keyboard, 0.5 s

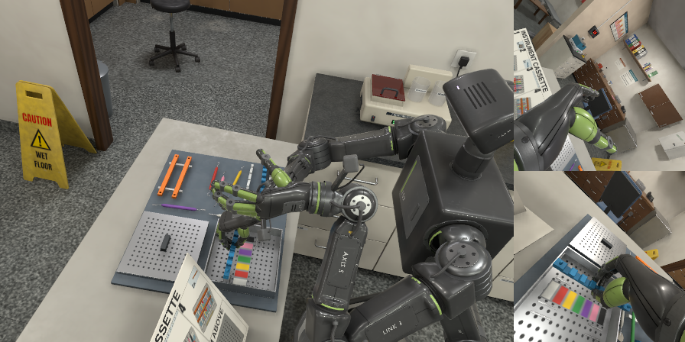R 15 881 633, 4 100 -1, -99 4 14, 6, tips 15 36 124, 24 57 125, 6 57 125, -10 43 56, -22 42 51. L 15 506 531, -74 -3 68, 67 -10 73, 96, tips 15 12 123, 21 -106 124, 4 -106 125, -13 -107 122, -28 -104 102. Base. Camera 1839, 6 69 72, 100 -9 0

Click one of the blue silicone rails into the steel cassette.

R> a4 f13 s1 k4 q1 l3 x6
